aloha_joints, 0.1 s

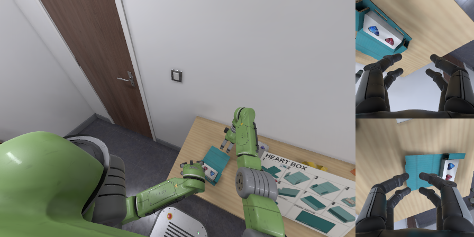R joints -11 20 51 30 128 142 -29, 565 -89 113, -17 4 -98, -95 25 17, 20, tips 18 -19 145, 18 17 145, -18 16 145, -18 -17 145. L joints -46 -63 76 89 4 -102 16, 373 63 100, 52 12 -85, -46 87 -16, 59, tips 19 40 147, 18 -35 146, -18 -34 146, -18 34 146. Torso joints 732. Base. Head 24 47. Camera 105 33 778, 62 28 -73, 41 -91 0
[-0.800, -1.095, 1.328, 1.546, 0.075, -1.782, 0.288, 0.47, 0.019, 0.040, 0.147, 0.018, -0.035, 0.146, -0.018, -0.034, 0.146, -0.018, 0.034, 0.146, -0.187, 0.353, 0.883, 0.527, 2.238, 2.486, -0.513, 0.16, 0.018, -0.019, 0.145, 0.018, 0.017, 0.145, -0.018, 0.016, 0.145, -0.018, -0.017, 0.145, 0.732, 0.000, 0.000, 0.000, 0.424, 0.824]

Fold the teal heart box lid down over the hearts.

[-0.866, -1.104, 1.277, 1.585, 0.056, -1.669, 0.005, 0.42, 0.019, 0.036, 0.147, 0.018, -0.036, 0.147, -0.018, -0.036, 0.147, -0.018, 0.036, 0.146, -0.185, 0.483, 0.682, 0.525, 2.341, 2.367, -0.422, 0.24, 0.018, -0.023, 0.146, 0.018, 0.023, 0.146, -0.018, 0.023, 0.146, -0.018, -0.023, 0.146, 0.732, 0.000, 0.000, 0.000, 0.424, 0.824]
